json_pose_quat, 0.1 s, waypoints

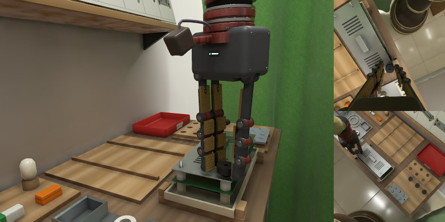R 569 -52 908, -1 0 -100, -45 89 0, 33. Camera 705 248 1056, -16 -96 -22, -98 18 -3
{"arm": {"position": [0.569, -0.052, 0.908], "rotation": [0.004, 0.230, -0.973, 0.001], "gripper": 0.033}}

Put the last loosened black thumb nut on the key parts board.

{"arm": {"rotation": [0.004, 0.256, -0.967, 0.001], "gripper": 0.022}}
